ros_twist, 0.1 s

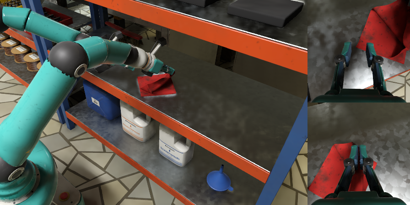R 720 -258 708, 79 -21 -58, -26 -97 0, 2. L 658 -90 697, 73 -30 -62, -38 -92 0, 30. Camera -11 -795 1278, 59 50 -63, 65 -76 0

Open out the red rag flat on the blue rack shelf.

right_twist: {linear: {x: 0.000, y: 0.000, z: 0.000}, angular: {x: 0.00, y: 0.00, z: 0.00}}
right_gripper: {position: 0.005}
left_twist: {linear: {x: 0.007, y: -0.008, z: -0.022}, angular: {x: 0.01, y: 0.01, z: -0.09}}
left_gripper: {position: 0.015}
